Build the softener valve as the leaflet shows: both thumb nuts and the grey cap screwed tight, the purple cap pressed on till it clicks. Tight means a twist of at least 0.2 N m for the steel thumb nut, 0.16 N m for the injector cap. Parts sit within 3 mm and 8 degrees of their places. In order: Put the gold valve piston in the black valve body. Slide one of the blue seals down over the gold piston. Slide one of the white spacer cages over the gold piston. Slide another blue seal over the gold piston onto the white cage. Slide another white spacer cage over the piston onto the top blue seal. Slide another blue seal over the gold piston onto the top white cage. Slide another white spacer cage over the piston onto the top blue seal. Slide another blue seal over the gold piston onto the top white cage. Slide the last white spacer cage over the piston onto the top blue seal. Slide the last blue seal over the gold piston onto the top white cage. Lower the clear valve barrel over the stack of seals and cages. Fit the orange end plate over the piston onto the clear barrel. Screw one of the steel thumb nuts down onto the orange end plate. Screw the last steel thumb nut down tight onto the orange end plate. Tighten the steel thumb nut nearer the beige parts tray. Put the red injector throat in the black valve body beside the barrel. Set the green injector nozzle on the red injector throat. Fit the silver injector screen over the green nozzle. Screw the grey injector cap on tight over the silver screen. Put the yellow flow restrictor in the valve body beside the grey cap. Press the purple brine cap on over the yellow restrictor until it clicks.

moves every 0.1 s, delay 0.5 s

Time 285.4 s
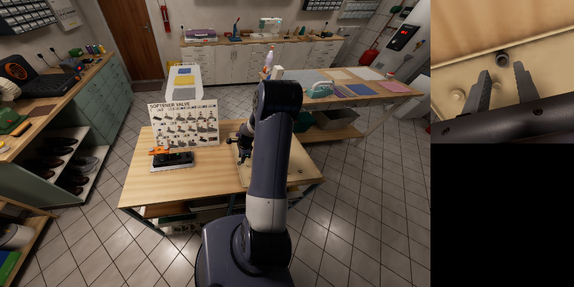C549 R536680375500600500487500599032e534552327 E492549

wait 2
R499506499
R499514498
R499517498
R500516499
R500513500
R500510500
R500505499
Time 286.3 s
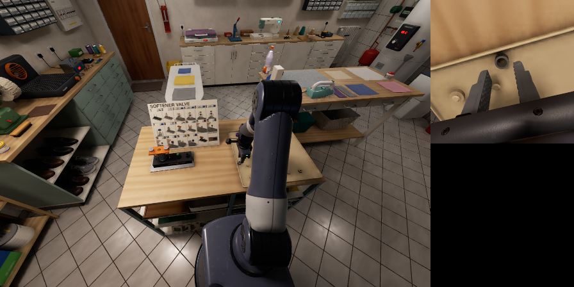C549 R535682375500600500487500599032e534553329 E492549

hold
hold
hold
R500499499501500500478
hold
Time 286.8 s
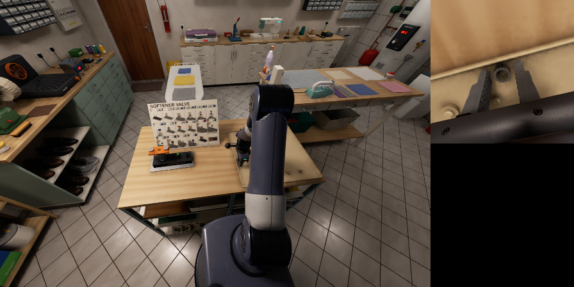C549 R535690375500600500487500599032e534558333 E492549

R501499499500500500500
R501500500
hold
hold
R500494499
R500484499
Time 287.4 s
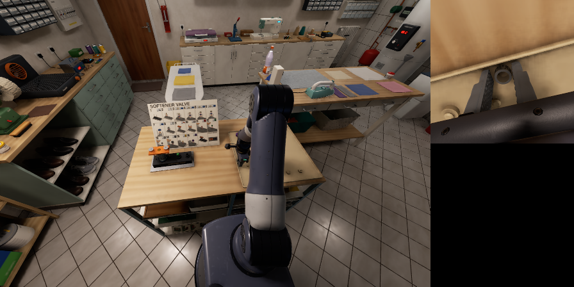C549 R535690374500600500487500599020e534557333 E492549

R496473499
R488465500
R473465501500501500500
R456469502500502500500
R445476503500504500500
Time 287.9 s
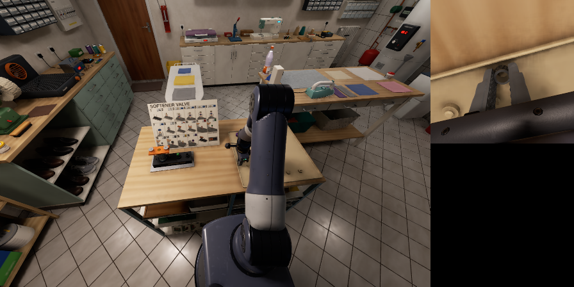C549 R535687374500600500487500599019e534555331 E492549

R439483503500505500500
R437488504500505501500
R438491503500505501500
R438491503500506501500
R436491503500506500500
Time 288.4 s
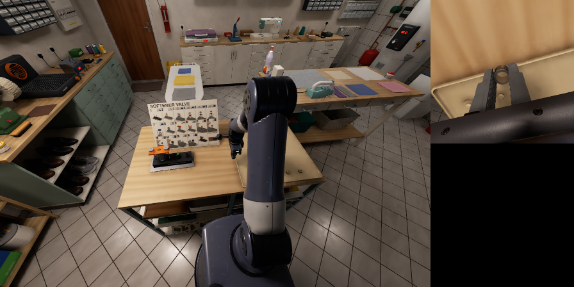C549 R517670376500600500490500600019e524547321 E492549

R438492504500506500500
R438493504500505501500
R438494503500505501500
R441497503500505501500
R450504503500503501500
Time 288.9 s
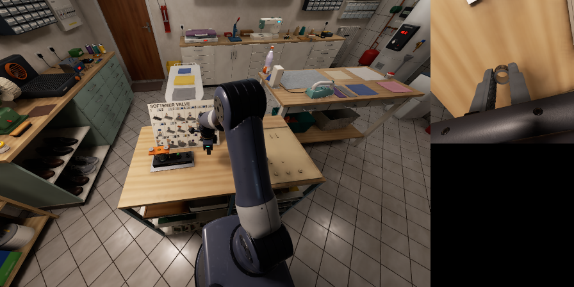C549 R481664378500600500501500600019e507550319 E492549

R460511502500502501500
R476515501
R490515500
R498511500
hold
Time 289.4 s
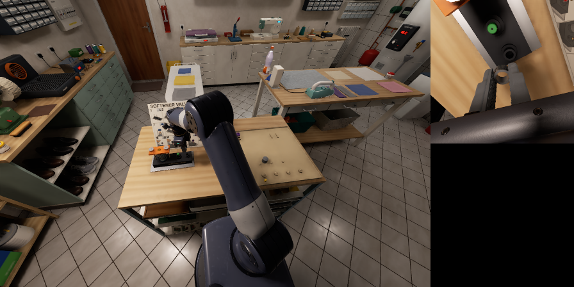C549 R449663380500600500510500600019e491560322 E492549

hold
hold
hold
R502499499
hold
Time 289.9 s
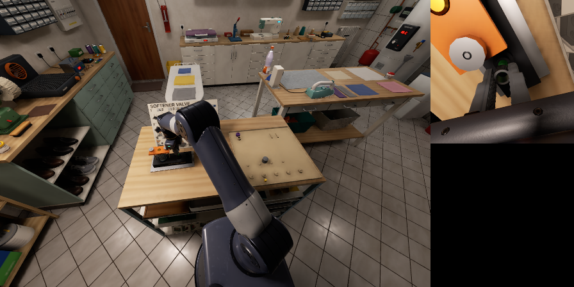C549 R441669380499600500511500599019e486565324 E492549

R503499499
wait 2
R501498499
R501499499
R501501500
R501503500
R501504500
R501503500
R501502499
R501502499
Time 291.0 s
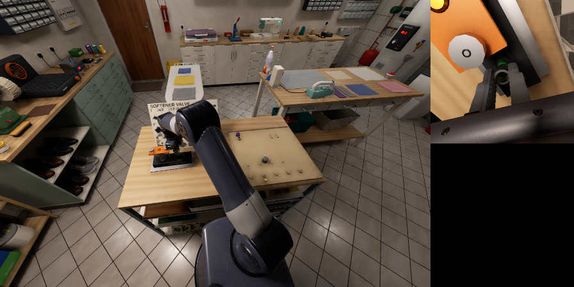C549 R442669380499600500511500599019e486565324 E492549

R501502499
R501501499
R501501499
R501502499
R501503500
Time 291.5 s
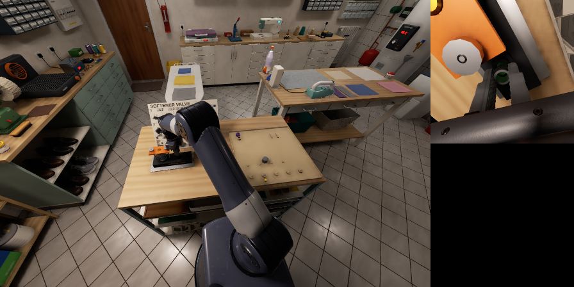C549 R442671380499600500511500599019e486566325 E492549

R501503500
R502503499
R502504499
hold
hold
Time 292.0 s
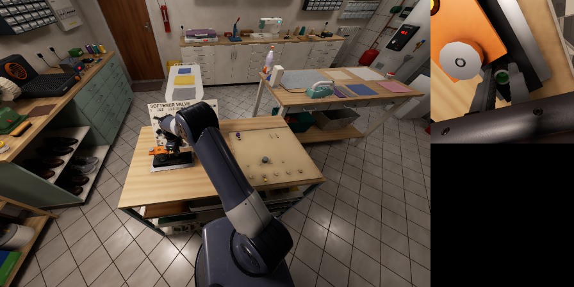C549 R442673380500600500511500599019e486567325 E492549

R501499499
hold
R501499499501500500527
hold
hold
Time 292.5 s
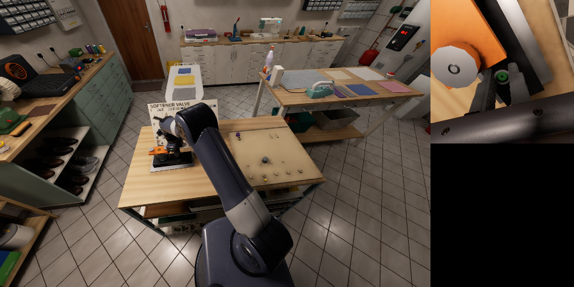C549 R442675380499600500511500599019e485568326 E492549

hold
hold
hold
R501497499
R502489499
R504480499
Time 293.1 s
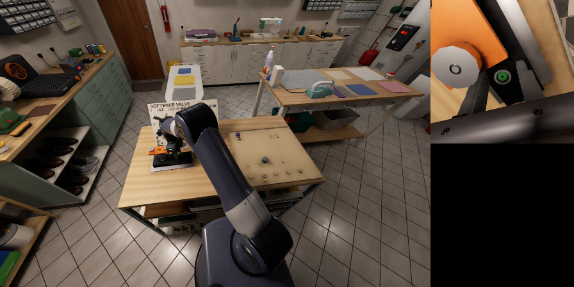C549 R442675380500600501511499599046e485568325 E492549

R514473499
R527473499
R543477499499498500500
R555486499499497500500
R560494499500497500500
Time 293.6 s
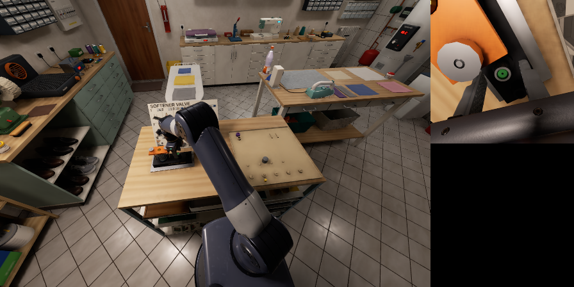C549 R442671380499600501511499599046e486565324 E492549

R562499498500496500500
R563501498500495500500
R562502498500495499500
R561502499500495499500
R562503499500495500500
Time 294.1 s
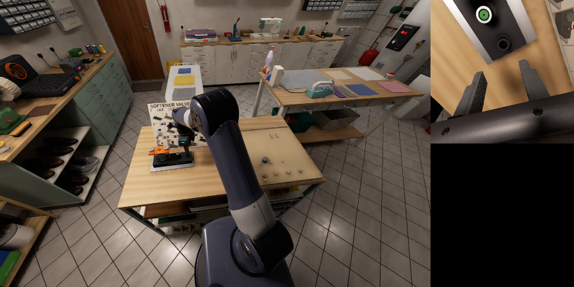C549 R466661380499600500507500600046e501553320 E492549

R563503498500495500500
R562503498500494499500
R562503499500494499500
R562503499500495500500
R561503499500495500500
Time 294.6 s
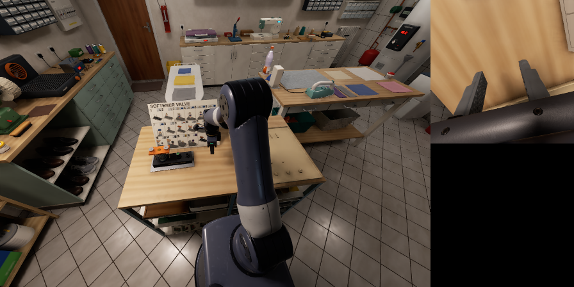C549 R500663380499600500498500600046e517547319 E492549

R561503498500495499500
R562504499500496499500
R561505499500496499500
R557508499500496499500
R552512499500497500500
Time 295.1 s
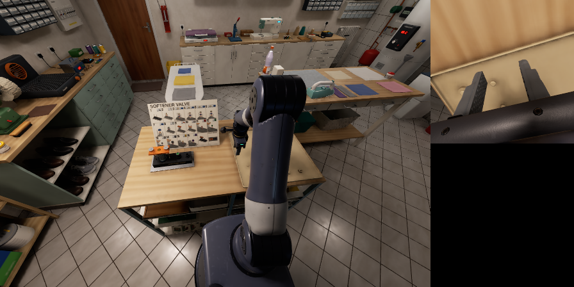C549 R534665379499600500487500599046e533546320 E492549

R541516499500498500500
R528518499
R515517500500499499500
R505514500
R500508499
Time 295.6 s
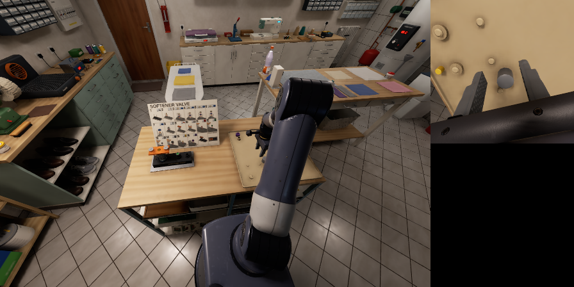C549 R567669379499600500479500598046e549550322 E492549

hold
R500499500
R500499500
hold
hold
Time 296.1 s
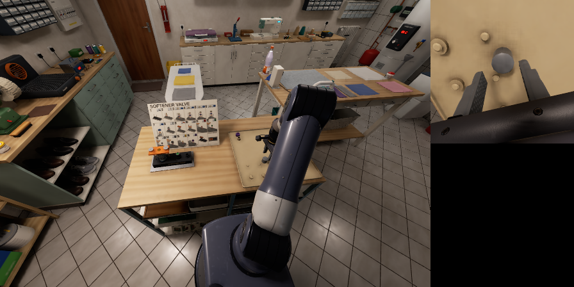C549 R575677379500600500478500598046e554555326 E492549

R499500499
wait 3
R500507500
R500515500
R500518499
R500517499
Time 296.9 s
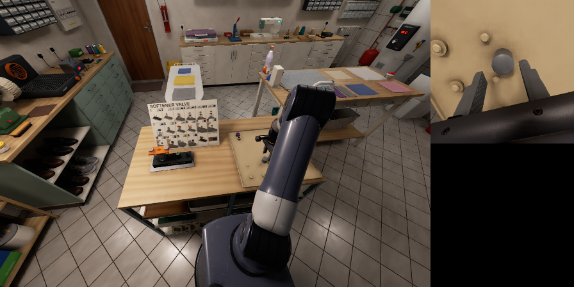C549 R574677379500600500478500598046e554555326 E492549

R500514499
R500510500
R500505499
hold
hold
hold
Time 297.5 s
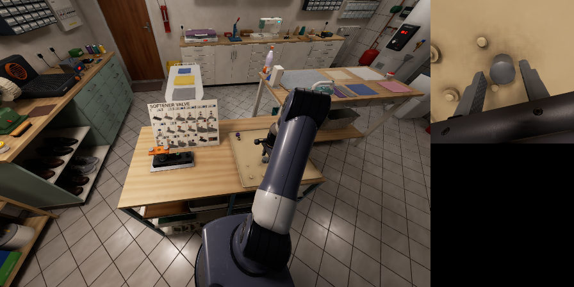C549 R574686379500600500478500598046e556561331 E492549

R500499500501500500479
hold
R500499499500500500500
hold
hold
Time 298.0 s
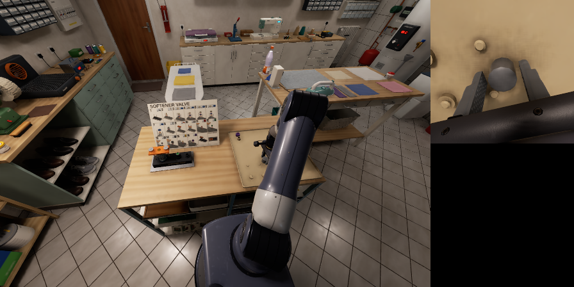C549 R574688379500600500478500598046e556561331 E492549

hold
R500494499
R500485499500500500490
R495474499
R488466500500499500500
R474465500500496500500
R457471499500491500500
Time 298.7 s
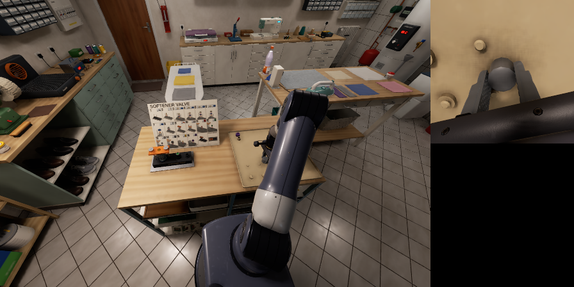C549 R574687379500600500478500598032e556561331 E492549

R446478499500486500500
R441485500500483500500
R438490500500480501500
R437492500499478501500
R437493500500477501500
